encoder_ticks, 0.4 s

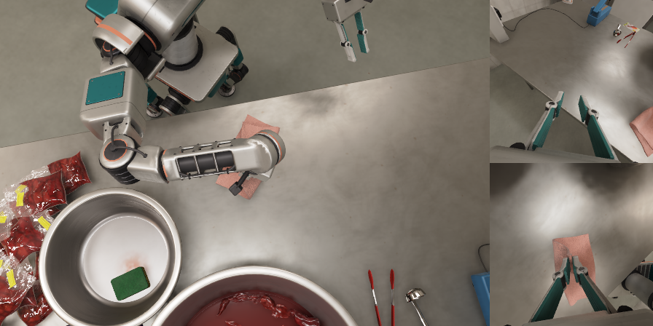R joints 140 49 -98 87 -127 143 62, 611 -371 118, -14 -4 -99, -97 -19 15, 7. L joints 143 34 -92 109 -124 87 35, 687 95 191, 63 -22 -74, -33 -94 0, 36. Torso joints 127. Camera 749 -587 1219, -14 21 -97, 83 56 0
3637,2601,937,3034,608,3673,2757,7,3675,2439,1003,3292,638,3037,2446,36,127

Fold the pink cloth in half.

3514,2845,1121,3362,617,3449,2991,7,3674,2440,1004,3293,639,3036,2445,36,127
